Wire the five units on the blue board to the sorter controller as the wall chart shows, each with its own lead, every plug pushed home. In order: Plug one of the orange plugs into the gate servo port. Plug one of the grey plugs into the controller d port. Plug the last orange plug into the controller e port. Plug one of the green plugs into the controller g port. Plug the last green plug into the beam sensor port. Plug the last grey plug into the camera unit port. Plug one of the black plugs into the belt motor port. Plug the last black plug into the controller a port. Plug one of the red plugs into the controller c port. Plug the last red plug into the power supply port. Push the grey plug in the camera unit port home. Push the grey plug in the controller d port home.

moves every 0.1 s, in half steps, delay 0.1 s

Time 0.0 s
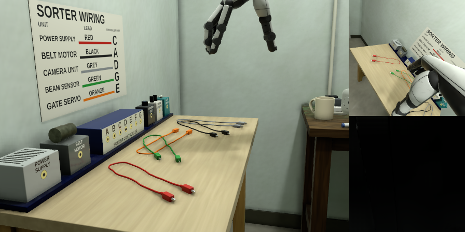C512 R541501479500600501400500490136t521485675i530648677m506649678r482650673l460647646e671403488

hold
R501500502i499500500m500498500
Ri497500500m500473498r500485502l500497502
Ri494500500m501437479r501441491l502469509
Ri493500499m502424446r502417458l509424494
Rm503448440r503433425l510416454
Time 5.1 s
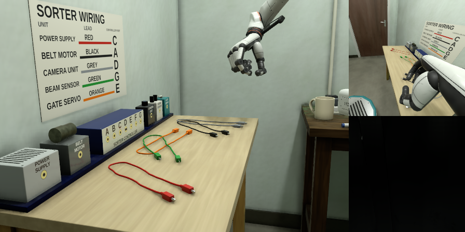C512 R567529557515590458415490448010t524544654i525589656m509562605r486557594l470555584e629420532

B551519499
B555520499
B553520500
B546518500
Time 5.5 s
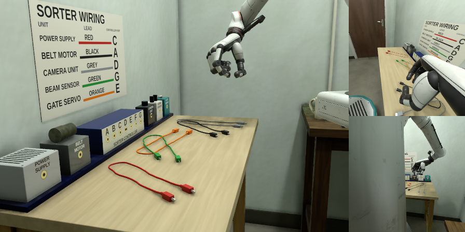C512 R545529546515590458415490448010t524544654i525589656m509562605r486557594l470555584e608420522

B537514500
B526509500
B512504500
hold
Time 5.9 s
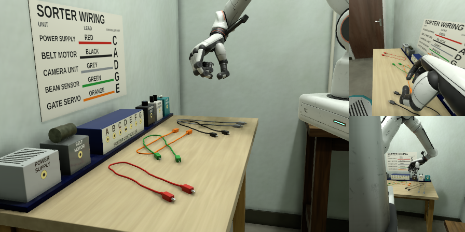C512 R531529539516590459416491447010t524544654i525589656m509562605r486557594l470555584e591420514

hold
hold
hold
hold
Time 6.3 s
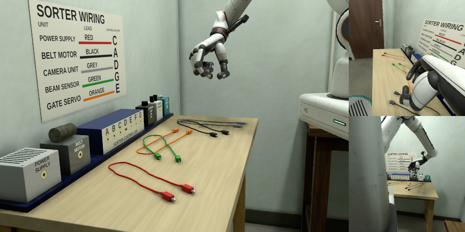C512 R531529539515590458415490447010t524544654i525589656m509562605r486557594l470555584e591420513

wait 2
R501504498
R501514498e500516500
R501528498e500532500
R501540498e500542500
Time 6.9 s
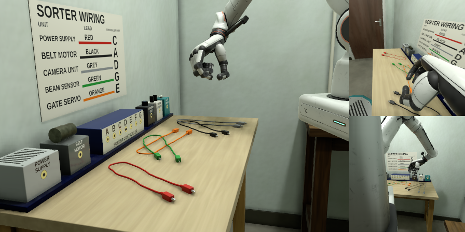C512 R531530539515590458416490447010t524544654i525589656m509562605r486557594l470555584e591422514

R500546500e499544502
R500550500e497546505
R501544498e499542502
R501538498e500538500
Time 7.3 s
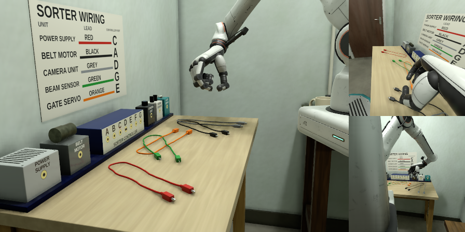C512 R531541539516590458416490447010t524544654i525589656m509562605r486557594l470555584e590431514

R501538498e500540500
R499540498e500542500
R501538498e500540500
R502536499e500538500
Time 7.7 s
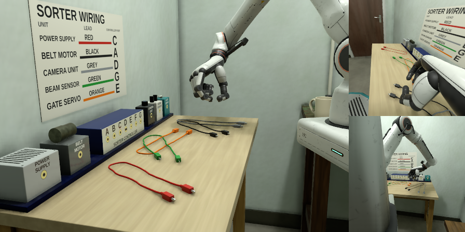C512 R531550539515590458415490447010t524544654i525589656m509562605r486557594l470555584e590440514

R502536499e500538500
R499538498e500540500
R499538498e499540498
R501538498e500540500
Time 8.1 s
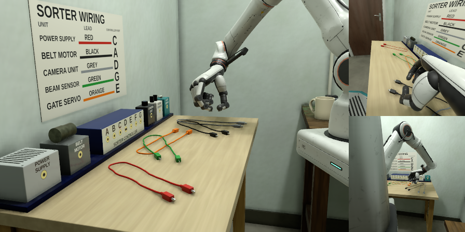C512 R531558539515590458415490447010t524544654i525589656m509562605r486557594l470555584e590449514

R501532498e501536498
R502522499e503534495
R502510499e503520495
hold
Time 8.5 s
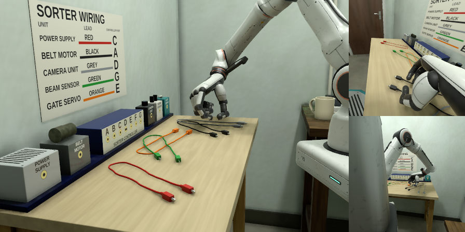C512 R531566539515590458416490447010t524544654i525589656m509562605r486557594l470555584e591457514

R499498498
hold
hold
R511500489
